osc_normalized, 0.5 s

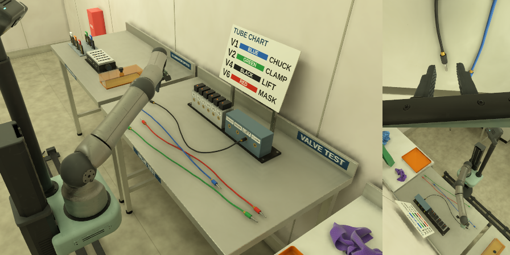R 580 489 89, -6 25 -97, -97 -22 1, 32. Base. Camera -93 -887 907, 45 69 -57, 83 -55 0

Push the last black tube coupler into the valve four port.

[-0.011, 0.143, -0.137, 0.004, 0.002, 0.109, 0.41, 0.000, 0.000, 0.000]
